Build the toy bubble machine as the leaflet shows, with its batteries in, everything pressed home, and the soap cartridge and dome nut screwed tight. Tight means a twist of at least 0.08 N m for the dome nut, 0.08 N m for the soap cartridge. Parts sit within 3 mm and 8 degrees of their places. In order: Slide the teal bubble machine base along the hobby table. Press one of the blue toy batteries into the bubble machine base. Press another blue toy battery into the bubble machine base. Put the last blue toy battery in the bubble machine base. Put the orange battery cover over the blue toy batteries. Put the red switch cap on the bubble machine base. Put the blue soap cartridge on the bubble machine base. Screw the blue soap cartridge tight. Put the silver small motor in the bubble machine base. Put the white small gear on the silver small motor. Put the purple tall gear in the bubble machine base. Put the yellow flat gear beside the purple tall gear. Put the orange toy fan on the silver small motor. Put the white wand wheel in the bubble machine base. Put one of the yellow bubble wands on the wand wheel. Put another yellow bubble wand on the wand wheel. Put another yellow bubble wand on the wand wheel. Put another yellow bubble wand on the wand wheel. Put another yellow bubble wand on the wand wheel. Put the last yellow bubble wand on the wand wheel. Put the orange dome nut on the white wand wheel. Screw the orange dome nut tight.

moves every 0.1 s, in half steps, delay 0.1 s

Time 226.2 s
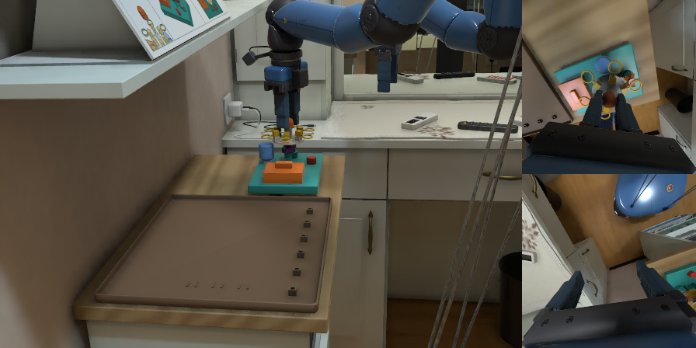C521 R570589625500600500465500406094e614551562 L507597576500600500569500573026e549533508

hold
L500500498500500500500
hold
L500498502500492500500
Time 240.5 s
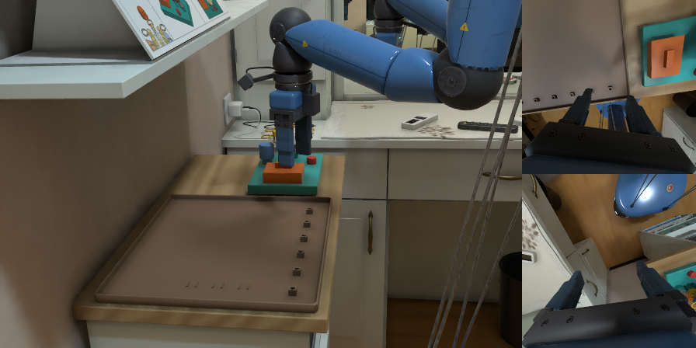C521 R570589625500600500465500406094e614551562 L509597520500600500549500587060e569550469

hold
hold
hold
hold
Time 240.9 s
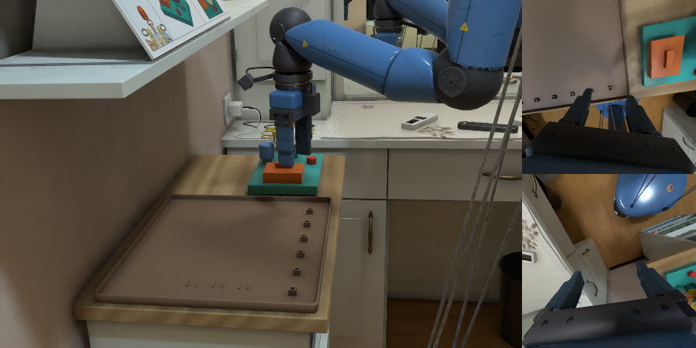C521 R570589625500600500465500406094e614551562 L509597520500600500549500587060e569550469

done
